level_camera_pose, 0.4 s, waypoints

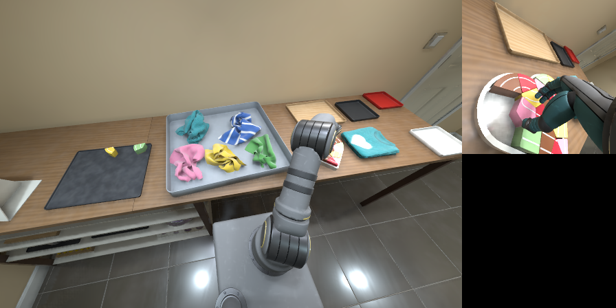R 457 609 544, 0 100 1, 70 0 72, 43, tips 13 11 104, 17 67 106, 3 67 106. Base. Head -10 52. Camera 679, 0 79 62, 100 0 0
R614652386500600501570500572043t500500500i500500500m500500500 B500500500 E500500

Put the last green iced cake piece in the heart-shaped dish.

R576637387499600500546500589045t500499500
